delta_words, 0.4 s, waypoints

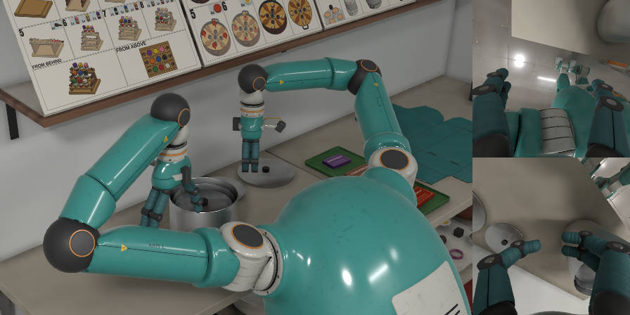R 49 921 1675, 0 100 -3, -5 -3 -100, 28, tips 0 -23 130, 12 22 130, -12 22 131. L -111 813 1254, 0 100 0, 61 0 79, 126, tips 0 75 145, 12 -74 147, -12 -74 147. Base. Camera 1110, 1 47 88, 100 -1 0

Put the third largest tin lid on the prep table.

R left 41 up 41 near 61 tipnear 1 close 1t500500500i500501500m500500500 L right 0 tipaway 0 B500500500
